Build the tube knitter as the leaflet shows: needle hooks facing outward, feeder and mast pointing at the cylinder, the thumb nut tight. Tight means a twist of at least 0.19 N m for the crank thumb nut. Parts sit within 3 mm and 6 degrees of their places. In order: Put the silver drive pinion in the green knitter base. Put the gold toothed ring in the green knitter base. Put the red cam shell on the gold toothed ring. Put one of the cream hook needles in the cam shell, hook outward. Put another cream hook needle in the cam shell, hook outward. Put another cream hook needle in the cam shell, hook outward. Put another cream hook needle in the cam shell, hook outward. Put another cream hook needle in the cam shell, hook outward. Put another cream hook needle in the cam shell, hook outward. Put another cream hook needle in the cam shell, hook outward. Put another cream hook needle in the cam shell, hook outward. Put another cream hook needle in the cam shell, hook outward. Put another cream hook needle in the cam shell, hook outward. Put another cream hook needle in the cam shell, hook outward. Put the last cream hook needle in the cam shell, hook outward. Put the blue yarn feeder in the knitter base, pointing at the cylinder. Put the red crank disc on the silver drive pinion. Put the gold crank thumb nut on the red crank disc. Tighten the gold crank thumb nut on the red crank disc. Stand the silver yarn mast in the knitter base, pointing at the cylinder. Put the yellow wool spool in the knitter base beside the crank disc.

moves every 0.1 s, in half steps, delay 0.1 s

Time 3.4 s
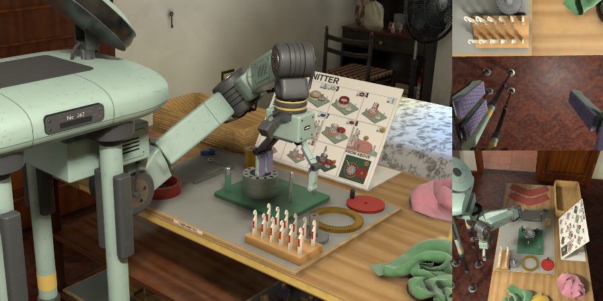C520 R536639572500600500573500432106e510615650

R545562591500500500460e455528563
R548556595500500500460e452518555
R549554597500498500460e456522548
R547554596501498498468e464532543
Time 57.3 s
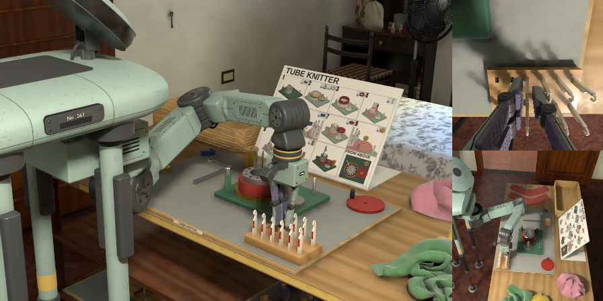C520 R538675606500600500574500432013e486633678

hold
R500500500
hold
hold
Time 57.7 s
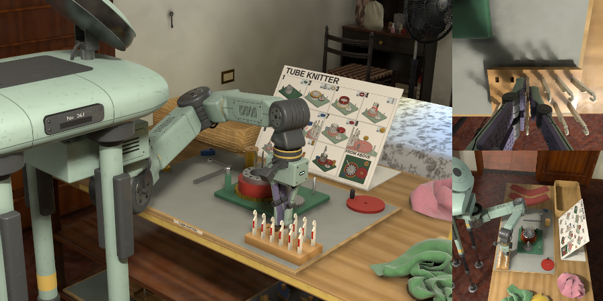C520 R538675606500600500574500432005e486633678

hold
hold
hold
R500472500
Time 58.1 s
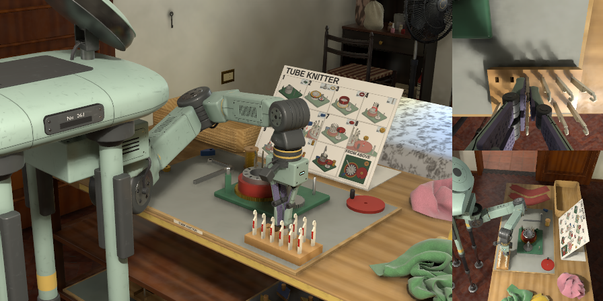C520 R538675606500600500574500432004e486633678

R499442502500496500500
R499422510500474500500
R499420521500448500500
R498428537501426503500
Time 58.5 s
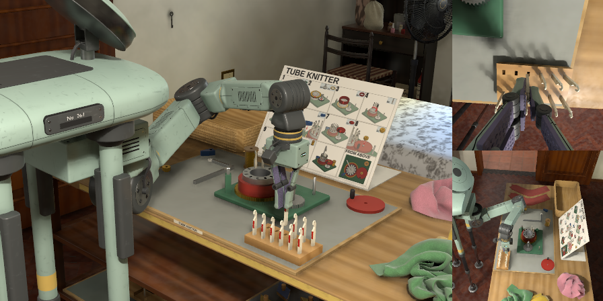C520 R538663608500600500582499442004e485627677

R497440552499412502500
R498458563500408500500
R497466571500406500500
R494476572502408501500
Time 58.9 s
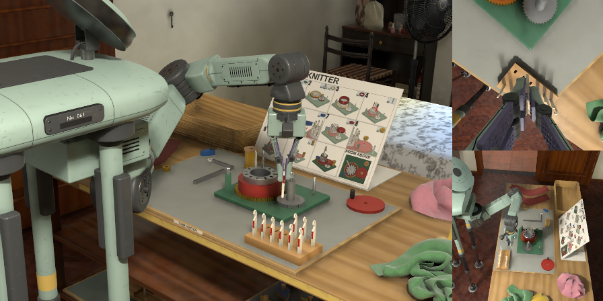C520 R537651619500600500600500503004e473615677

R494482578502404501500e449488508
R496488579502404501500e453496509
R497492577500408500500e454492503
R496494579502406501500e459500507
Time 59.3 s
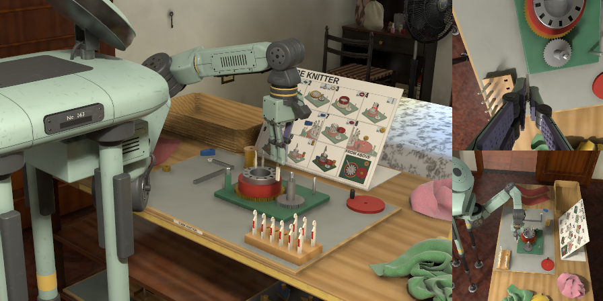C520 R536647636499600500574501567004e462611678

R495498576503408499500e465500505
R496504579503408499500e468504506
R496504579500406500500e473506506
R496508579500404500500e472498501
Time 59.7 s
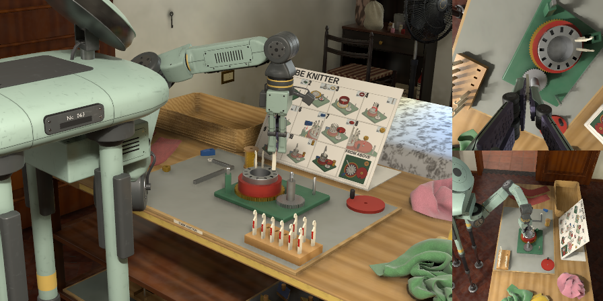C520 R536647653500600500515500599004e454611679

R494510578502406501500e476502502
R496512575502408501500e481510506
R496520575500410500500e482506504
R496528566502434501500
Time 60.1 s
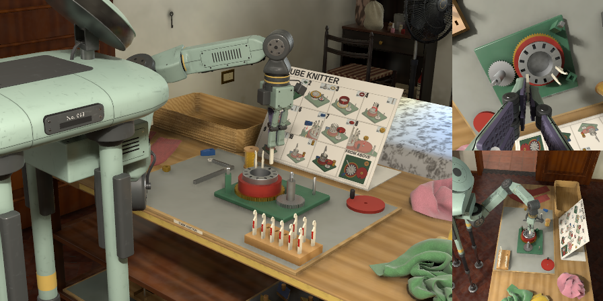C520 R535650669500600499447500585004e449613680

R496532556503460499500
R500524532503482499500
hold
R500500500
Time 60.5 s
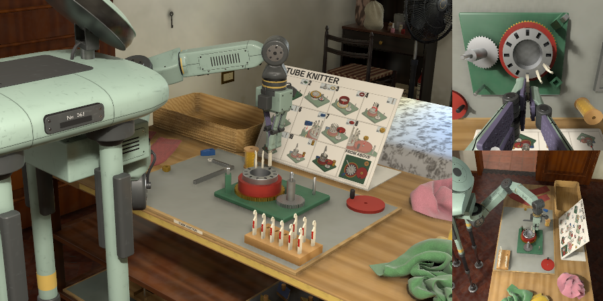C520 R534655679500600500426500568004e446614681

hold
hold
R500504500
R500508500
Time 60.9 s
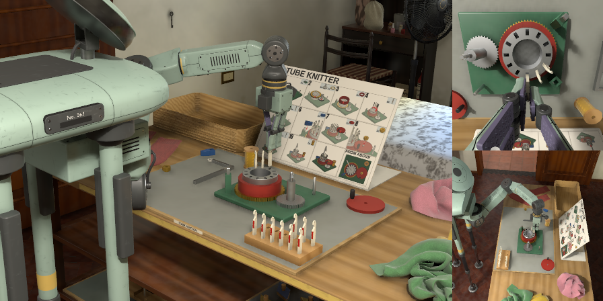C520 R534655679500600500427500568004e446614681

R500510500
R500510500
R500510500
R500508500
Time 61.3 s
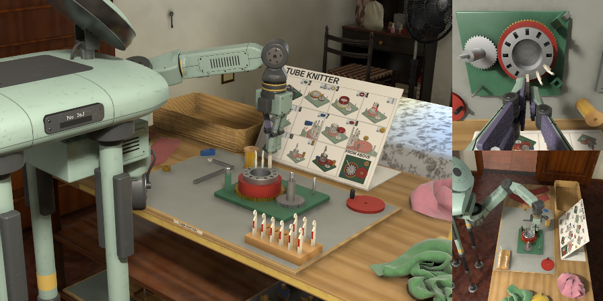C520 R534657679500600500427500568004e446614681

R500504500
hold
hold
R500514500
R500526500
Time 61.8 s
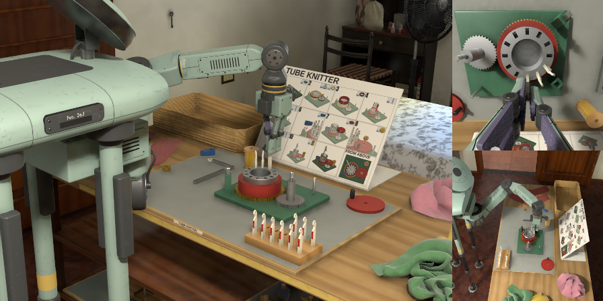C520 R534658679500600500427500568004e446615682

R500530500
R500528500
R500522500
R500516500500500500514
